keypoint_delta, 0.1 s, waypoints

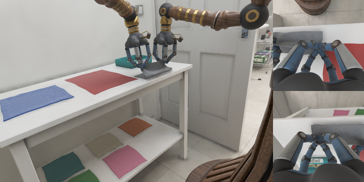R 149 245 1088, -6 100 7, -99 -7 8, 10, tips 0 -12 175, 7 -1 172, -1 17 172, -13 3 175. L 5 236 991, 13 98 -16, -10 -15 -98, 7, tips 0 15 175, 11 4 173, -2 -12 173, -10 -1 172. Camera 1107, -3 36 93, 100 9 0

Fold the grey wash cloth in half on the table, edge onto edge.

R493510509492499501509501500t500515489i481500486m501482488r526497482 L490515512502501506501499492t500485490i479495486m502522485r519502487
